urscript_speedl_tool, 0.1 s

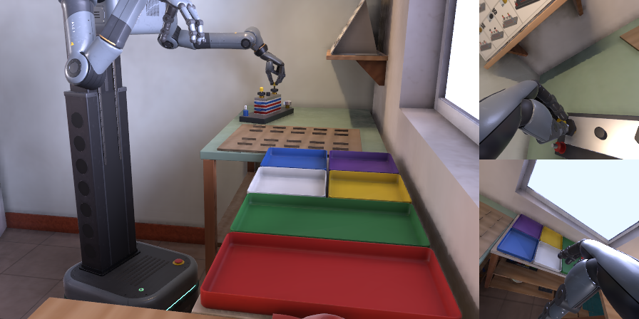R -154 36 1277, 0 100 0, 88 0 -48, 96, tips 17 -13 122, 29 106 123, 6 107 125, -18 107 121. L 155 247 2085, 0 100 0, -99 0 -13, 4, tips 16 -35 124, 24 -53 124, 6 -58 125, -14 -43 57. Base. Camera 1198, 0 28 96, 100 0 0

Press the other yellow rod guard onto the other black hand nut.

speedl(in_tool([0.000, 0.000, 0.000, 0.00, 0.00, 0.00]), a=5) # right
rq_move(0) # right
set_thumb([0.000, 0.000, 0.000]) # right
set_index([0.000, 0.000, 0.000]) # right
set_middle([0.000, 0.000, 0.000]) # right
set_ring([0.000, 0.000, 0.000]) # right
speedl(in_tool([0.000, -0.001, 0.016, 0.00, 0.00, 0.00]), a=5) # left
rq_move(255) # left
set_thumb([0.000, 0.000, 0.000]) # left
set_index([0.000, 0.000, 0.000]) # left
set_middle([0.000, 0.000, 0.000]) # left
set_ring([0.000, 0.000, 0.000]) # left
set_base([0.000, 0.000, 0.00])
